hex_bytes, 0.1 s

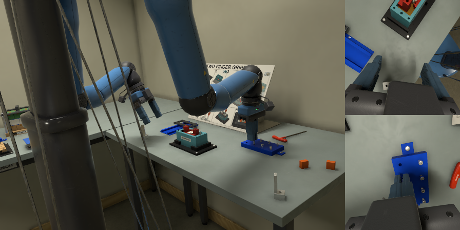R 252 393 1009, 0 100 0, 80 0 60, 4. L -117 330 1170, 39 90 -21, -49 0 -87, 80. Base. Camera 1238, -3 27 96, 99 10 0

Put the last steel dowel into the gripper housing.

8267E776B800800800FEE800800800800800800252800800800
